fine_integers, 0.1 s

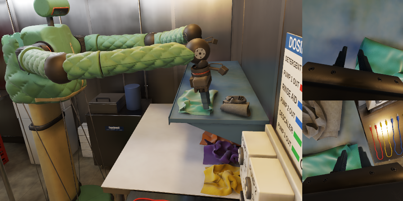R 1034 -436 1295, 15 9 -98, -7 -99 -10, 32. L 1011 -113 1333, 34 0 -94, 0 -100 0, 30. Base. Camera 1104 -1336 1646, -29 89 -34, 96 28 -8
103420,-43631,129472,-30338,1253,-2190,3177,101126,-11304,133282,-30914,-51,-5367,3044,0,0,0

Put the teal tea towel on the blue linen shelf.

103486,-43530,129572,-30045,1241,-2162,3177,100480,-10318,133920,-30958,-13,-5117,3044,-4,-1,-2
